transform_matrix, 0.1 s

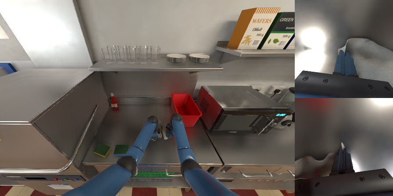R 620 -184 16, -1 11 -99, -90 -44 -3, 2. L 602 -57 16, 3 -11 -99, 100 7 2, 3. Camera 117 1 774, 82 1 -58, 1 -100 0
right matrix: 0.440 -0.898 -0.015 0.620 -0.892 -0.439 0.106 -0.184 -0.101 -0.033 -0.994 0.016; gripper: 0.002
left matrix: -0.072 0.997 0.027 0.602 0.992 0.074 -0.107 -0.057 -0.108 0.019 -0.994 0.016; gripper: 0.003

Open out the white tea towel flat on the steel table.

right matrix: 0.432 -0.902 -0.014 0.622 -0.899 -0.432 0.071 -0.185 -0.070 -0.018 -0.997 0.031; gripper: 0.003
left matrix: -0.046 0.999 0.024 0.606 0.996 0.048 -0.073 -0.053 -0.074 0.021 -0.997 0.031; gripper: 0.005
